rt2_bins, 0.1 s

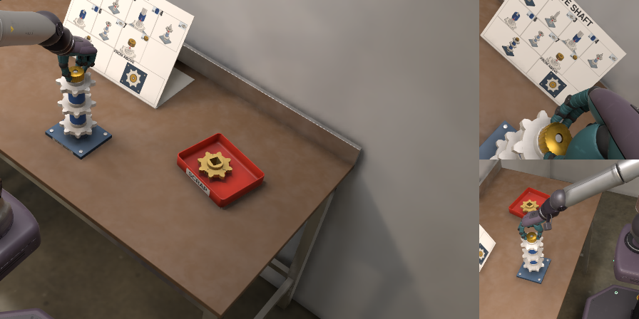R 505 141 236, 0 1 -100, 100 9 0, 35, tips 13 22 124, 24 71 125, 6 72 126, -10 43 56, -22 42 51. Camera -409 -765 1320, 63 28 -73, 54 -83 15

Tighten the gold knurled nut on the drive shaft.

0 128 128 128 128 128 124 202 128 128 128 128 128 128 128 128 128 128 128 128 128 128 128
